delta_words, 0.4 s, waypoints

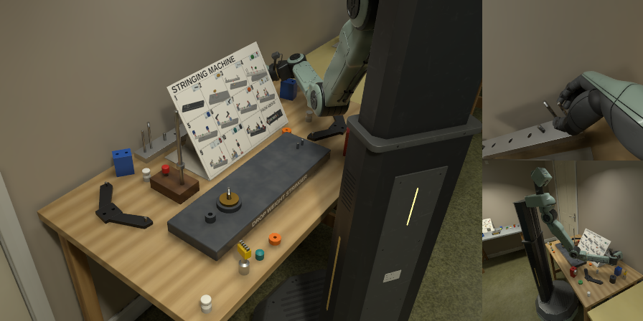R -40 823 1562, -75 47 -47, -55 -4 83, 30, tips 20 32 149, 31 81 150, 8 81 150, -13 48 80. Base. Camera 895, 0 59 81, 100 -1 0

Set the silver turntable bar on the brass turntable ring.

R right 1 up 1 close 14t500507500i500492500m500492500r500500501 B501500500
